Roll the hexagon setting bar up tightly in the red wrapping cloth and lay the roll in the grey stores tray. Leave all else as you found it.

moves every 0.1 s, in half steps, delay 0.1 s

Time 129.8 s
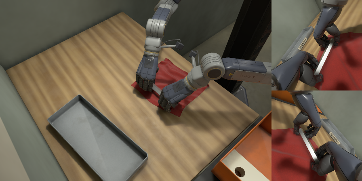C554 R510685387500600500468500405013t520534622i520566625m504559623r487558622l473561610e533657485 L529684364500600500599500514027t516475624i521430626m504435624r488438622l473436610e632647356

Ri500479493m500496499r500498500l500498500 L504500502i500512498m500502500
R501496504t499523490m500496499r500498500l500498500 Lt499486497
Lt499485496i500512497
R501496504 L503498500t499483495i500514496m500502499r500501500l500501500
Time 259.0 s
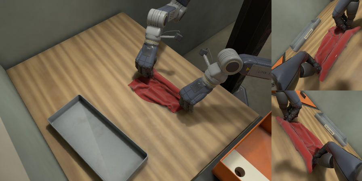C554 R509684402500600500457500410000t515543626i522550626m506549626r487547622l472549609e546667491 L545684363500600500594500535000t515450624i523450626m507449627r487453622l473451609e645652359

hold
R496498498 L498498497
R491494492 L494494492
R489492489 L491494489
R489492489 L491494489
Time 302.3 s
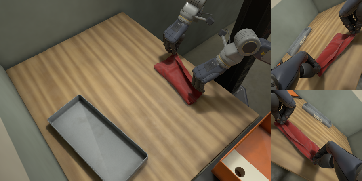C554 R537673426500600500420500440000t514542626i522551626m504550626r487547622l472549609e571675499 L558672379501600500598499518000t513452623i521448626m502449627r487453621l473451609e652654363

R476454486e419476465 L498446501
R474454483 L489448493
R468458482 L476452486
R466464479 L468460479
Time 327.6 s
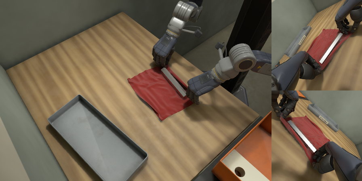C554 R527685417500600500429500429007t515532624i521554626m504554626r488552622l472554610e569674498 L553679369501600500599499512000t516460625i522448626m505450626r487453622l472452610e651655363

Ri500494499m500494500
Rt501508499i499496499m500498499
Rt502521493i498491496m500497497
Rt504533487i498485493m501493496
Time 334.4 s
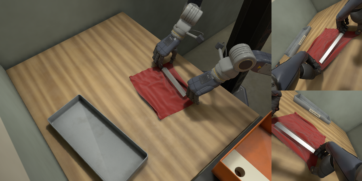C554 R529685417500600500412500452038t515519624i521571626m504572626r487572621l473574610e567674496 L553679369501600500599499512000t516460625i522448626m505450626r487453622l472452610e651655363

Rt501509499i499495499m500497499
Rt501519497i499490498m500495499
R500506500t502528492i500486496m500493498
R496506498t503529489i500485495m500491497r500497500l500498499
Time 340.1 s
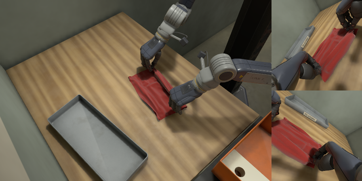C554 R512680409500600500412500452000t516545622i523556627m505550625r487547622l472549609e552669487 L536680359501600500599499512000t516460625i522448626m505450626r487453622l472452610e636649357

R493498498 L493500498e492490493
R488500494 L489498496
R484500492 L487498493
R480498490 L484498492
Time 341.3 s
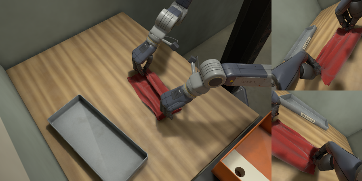C554 R503681404500600500412500452000t516545622i523556627m505550625r487547622l472549609e547666483 L527681354501600500599499512000t516460625i522448626m505450626r487453622l472452610e629645355

hold
hold
hold
R501504502 L502504503
R502508503 L505508503
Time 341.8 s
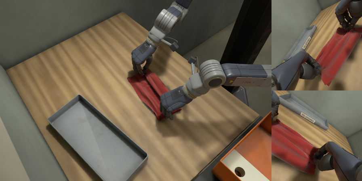C554 R503681404500600500412500452000t516545622i523556627m505550625r487547622l472549609e547666484 L527681354501600500599499512000t516460625i522448626m505450626r487453622l472452610e629645355

R505510503 L508508504
R505508503 L509506505
R505506503 L509506505
R507504505 L509506508
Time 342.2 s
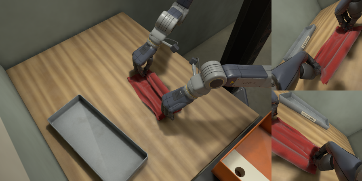C554 R503683404500600500412500452000t516545622i523556627m505550625r487547622l472549609e548666484 L529683355501600500599499512000t516460625i522448626m505450626r487453622l472452610e630646356

R507504505 L509504508
R507504505 L509502505
R505502503 L508502504
R504500502 L505500503
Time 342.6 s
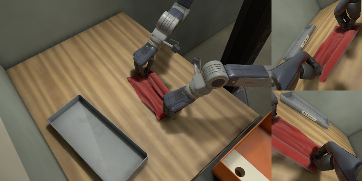C554 R505684405500600500412500452000t516545622i523556627m505550625r487547622l472549609e549667485 L530684356501600500599499512000t516460625i522448626m505450626r487453622l472452610e632648357

hold
L502500503
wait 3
Rt502521490i497481492m499496497r500503501l499503501 Lt503470485i497517493m500506496r500496501l499496500
Rt500500498i498498497m499509499r499514502l498512502 Lt500492495i499499498m499491499r499486502l498489501
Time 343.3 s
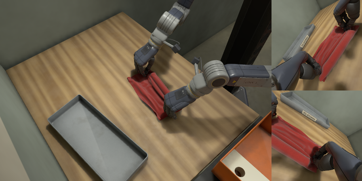C554 R505684405500600500412500452000t516545622i523556627m505550625r487547622l472549609e549667485 L531684356501600500599499512000t516460625i522448626m505450626r487453622l472452610e633648357

Rt498477502i498518500m499524501r499524501l499524501 Lt499516499i500480500m499475501r498476502l498476501
Rt498470503i496520500m500520501r499527500l501525499 Lt499524500i500477500m500479501r500478500l500476500
Rt499470502i498518499m500515500r501517499 L500498500t500528501i499480499m500486500r501486499
Rt500484500i498509498m500509499r501509498l502509499 Lt500517500i499489499m500492499r502492498l501491499
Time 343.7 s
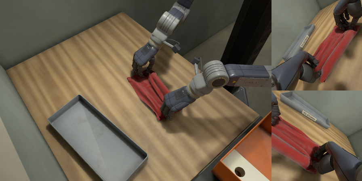C554 R505684405500600500412500452024t515529624i522568627m504569626r486569623l471570611e549667485 L531684356501600500599499512023t515470624i522433626m504430626r486432624l470431611e633648357

Rt500491500i499504499m500506500 Lr501494499l502495499
Lt500501500
Lt500498500
Ll500499500
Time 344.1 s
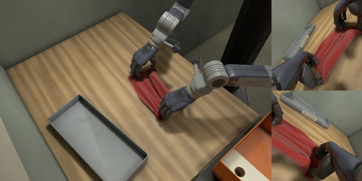C554 R505684405500600500412500452049t515513624i521577625m504577625r487578621l472579610e549667485 L531684356501600500599499512048t515486624i521423625m504423625r488423622l472421609e633648357

Rt500501500
R498498501t500502500i500499500m500499500r500497500l500498500 L498498501
R497498500t500508500i500497500m500498500r500494500l500495500 L497498502
R496498498t500512499i500495499m500497499 L496496501
R496496498i500495499m500497499r500496500l500496500 L496496501
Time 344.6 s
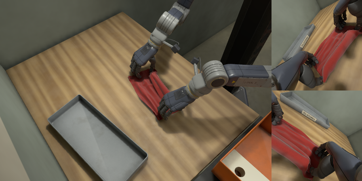C554 R504684404500600500412500452044t515517624i521576625m504576625r487574621l472576610e549667485 L530684356501600500599499512046t515484624i521423625m504422625r488423622l472420609e632648357

R497494500i500496500m500497500r500496500l500496500 L496496501
R497494500t500493501i500504501m500503501r500506500l500505500 L496494501
R497492500 L496492501
R497480500 L497486502
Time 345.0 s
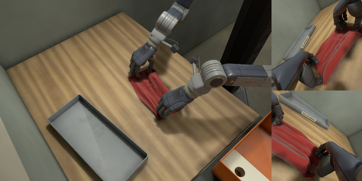C554 R503683404500600500412500452038t515521624i521574625m504575625r487574621l472576610e548667484 L529683356501600500599499512046t515484624i521423625m504422625r488423622l472420609e631647357

R500462500i500502500e476486489 L500476503
R508458497500492500500 L501468504e496484488
R518470491500478500500 L503464510500502500500e494482487
R529482485500464500500 L504470525500508500500e494488492
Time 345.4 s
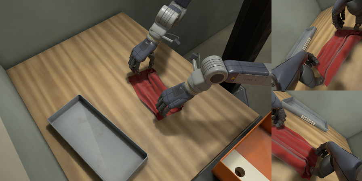C554 R504676403500600500415500448046t515516625i521577625m504578626r487578621l472579610e544664483 L528678357501600500599499512046t515484624i521423625m504422625r488423622l472420609e630645355

R537490479500456500500 L505482539500514500500e496496498
R537492476500454500500 L504490548500518500500
R535494477500454500500 L506494546500516500500
R529496482500462500500 L504496538500514500500
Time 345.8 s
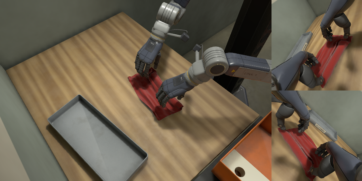C554 R512674398500600500437500423046t515516625i521577625m504578626r487578621l472579610e543664483 L529674365501600499600499501046t515484624i521423625m504422625r488423622l472420609e629644354

R521498488500474500500 L504498528502510499500
R513498494499486498500 L502498516502506499500
hold
L502498503
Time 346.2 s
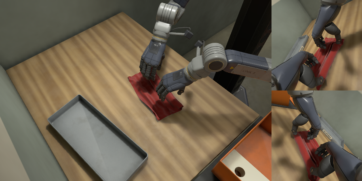C554 R516674395500600500451500413046t515516625i521577625m504578626r487578621l472579610e542663483 L530674370501600500600499494046t515484624i521423625m504422625r488423622l472420609e629644355

hold
Lt500501500i500499500m500499500r500498500l500499500
R505502503t500495500i500505500m500505500r500505500l500505500 L504500502t500505500i500495500m500495500r500495500l500495500
R512504506 L507504505
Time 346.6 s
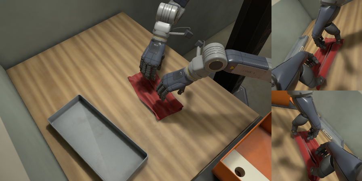C554 R516674395500600500451500413046t515516625i521577625m504578626r487578621l472580610e542663483 L530674370501600500600499494047t515484624i521422625m504422625r488422622l472420609e629644355

R515508509 L511508507
R512514509 L511512507
R508516507 L509516505
R507518505 L507518505
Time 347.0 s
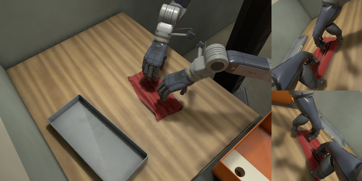C554 R518676397501600500451500413055t515512625i521582625m504582626r487583621l472584610e545665484 L532676371501600500600499494056t515489624i521418625m504418625r487418622l472415609e631646356

R504516502 L502518503
R500516500 L500516500
R497514500 L499514498
R494512499 L496512498
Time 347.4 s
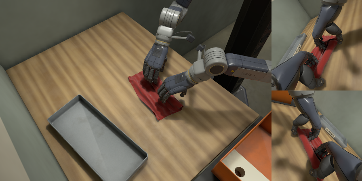C554 R518680396501600500451500413056t515512625i521582625m504582626r487583621l472584610e547666486 L532680371501600500600499494056t515489624i521418625m504418625r487418622l472415609e632648357

R496512498 L497512500
R497510500 L498510501
R501510502 L500510500
R502510503 L501508502
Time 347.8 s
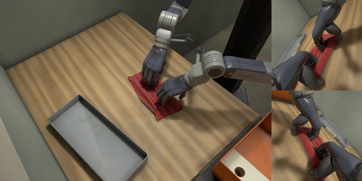C554 R517683396500600500451500413056t515512625i521582625m504582626r487583621l472584610e547667486 L531683370501600500600499494056t515489624i521418625m504418625r487418622l472415609e632649358

R502506503 L502506503
hold
hold
L501498502
Le499494496
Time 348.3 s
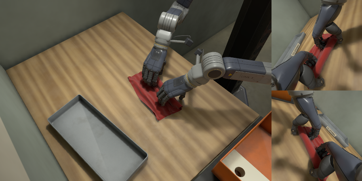C554 R518684396500600500451500413056t515512625i521583625m504582626r487583621l472584610e548667487 L531684371501600500600499494056t515489624i521418625m504418625r487418622l472415609e632650358

Rt500509500i500492500m500492500r500492500l500494500 Lt500491500i500508500m500508500r500508500l500507500
Rt500513500i500488500m500488500r500488500l500490500 Lt500486500i500512500m500512500r500512500l500512500
Rt500513500i500488500m500488500r500488500l500490499 Li500512500m500512500r500512500l500511500
Rt500512500i500487500m500487500r500488500l500490499 Lt500490500i500512500m500512500r500513500l500511500
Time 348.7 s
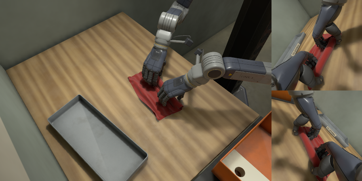C554 R518684396500600500451500413039t515520625i521576626m504574626r487574621l472577610e548667487 L531684371501600500600499494039t515479624i521424625m504426625r487427622l472424609e632649358

Rt500511500i500495500m500488500r500488500l500489500 Lt500491500i500504500m500511500r500511500l500511500
Rt500507498i500493499m500498499r500495500l500494500 Lt499489500i500500499m500505500r500506500l500505500
Rt501523493i500483496m500495497r500495500l500494500 Lt499499499i500504499m500502499l500504500
Rt502535487i499476494m500491496r500497500l500496500 Lt500487496i500513498m500505498r500502500l500503500
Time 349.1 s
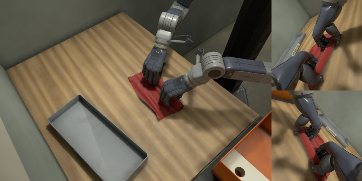C554 R518684396500600500451500413031t517524625i521575626m504565626r487563621l472566609e548667487 L531684371501600500600499495031t516476626i521424626m504435626r487438622l472434609e632649358

Rt502538485i499474493m500489497 Lt501474491i499520496m501509497
Lt502463486i499524494m501511496
Rt499532486i500475493m501490496 Lt501465487
R500498500
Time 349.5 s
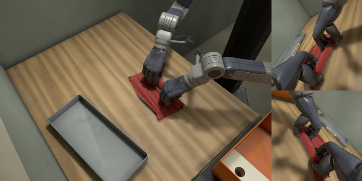C554 R518684396501600500450500413023t521531624i520573626m503565626r487560621l472562609e548667487 L531684371501600500600499495026t520473624i521427626m504436625r487440622l472437609e632649358

R498498501 L500498500
R498496501 L499498498i500523494r500501500l501501500
R496498501m501490496 L499498498m500511496
R496498501l501499500 L500500497t498468487
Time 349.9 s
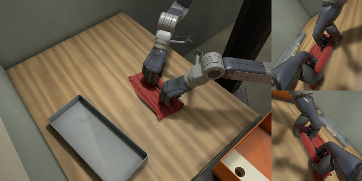C554 R517684396501600500450500413022t521532624i520573626m503565626r487560621l472562609e548667487 L531684370501600500600499495025t521472624i521428626m504436625r487440622l472438609e632649358

R494498502 L499500496m501512496l500501500
R494498502 Lt498468487r500501500
R494498502 L501500494
R495498504 Li499524494
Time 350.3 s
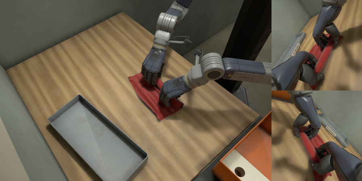C554 R516684396501600500451500413022t521532623i520573626m503565626r487560621l473561609e548667486 L530684370501600500600499495024t522472624i521428626m504437626r487441622l473439609e632649358

R497498505 Lt497468487
R497498505 L502500496i499524493l500501500
R497496505502498499500 L502496496500500497500t497467487
R497490505505498493500 L502490496502500493500r500501500
R497484505509500488500 L501484494506500485500
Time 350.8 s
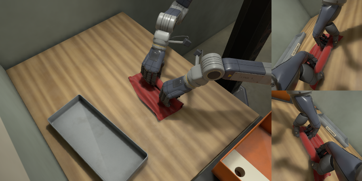C554 R516684396501600500451500413021t522533623i520573626m503565626r487560621l473561609e547666486 L530684370501600501600499495024t523471624i521428626m504437626r488441622l473440609e631648358

R497478505512500480500 L499478496511500479500i499525492m500513495
R497478502516500472500 L499476496515500473500i499525493l500501500
R494482502518498471500m501490496 L498478494515500470500
R493486501518498471500 L495484494515500470500
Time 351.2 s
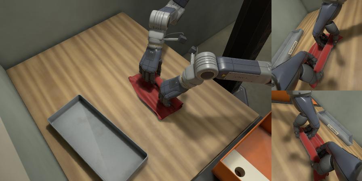C554 R516681396516598508452515414021t522533623i520573626m503564626r487560621l473561609e541661481 L531681370517598509598484494021t523469624i521428626m504437626r488442622l473440609e623642355

R490494500518500471500 L492492493516500472500r500501500
R489500499515500473500 L492500493515502473500i499523493
R489504499511498479500i500475493 L492506493511502479500t496472488
R492508499506498485500 L493508495507500487500t496473489i500522494
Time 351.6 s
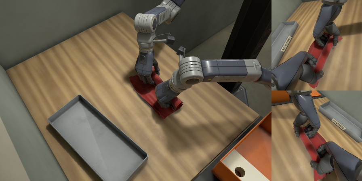C554 R515680395537591521458536417020t523534623i520573626m504564626r487560621l473561609e534654473 L529680369538590520593463491020t523468624i520429626m504438626r488443622l472441609e611635356

R493508501503500490500 L496508495504500492500m501511496
R496506501 L498506494502500496500
R497504502 L499506496t496474490
R498502501t497528488
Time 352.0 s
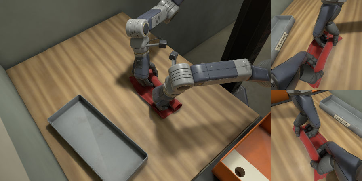C554 R513682395544587524461543418019t523534623i520573626m504564626r487560621l473561609e533651471 L528682368545586524590457489020t523468624i520429626m504438626r488443622l472441609e606632358

Li500521494l500501500
Lt495475490
Rr500499500 L502500499
Lt495475491i500520495
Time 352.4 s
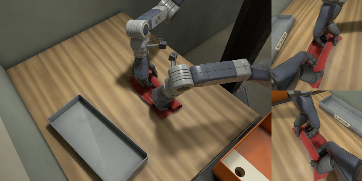C554 R513682394544587524461542418017t523536623i520572626m504563625r487560621l473561609e533651470 L528683368544586524590457489020t523469624i521429626m504438626r488443622l472442609e605632358

Lm500510496
Ri500475493m501490496 Lt495475491
Rl500499500
Lt495475491r500501500
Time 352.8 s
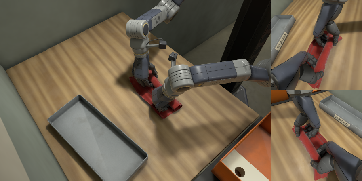C554 R513682394544587524461542418016t524536622i520572626m504563625r487559621l473561609e533651470 L528683368544586524590457489020t523470624i521430626m504439626r488443622l472442609e605632358

R501500504 Lt495476491i500519495
hold
Li500518495
Ri500476493 Lt495477492
Rt495525489
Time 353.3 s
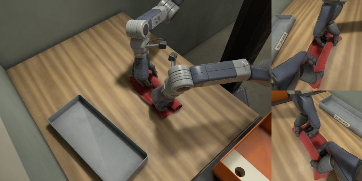C554 R513682394544587524461542418016t524536623i520571626m504563625r487559621l473560609e533651470 L528683368544586524590457490020t523470624i521430626m504439626r488444622l472442609e605632358

hold
hold
Ri500477493
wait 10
Ri500477493
hold
hold
hold
hold
Rt496526488
hold
hold
hold
hold
hold
R501498502 L501498502500500500500
hold
hold
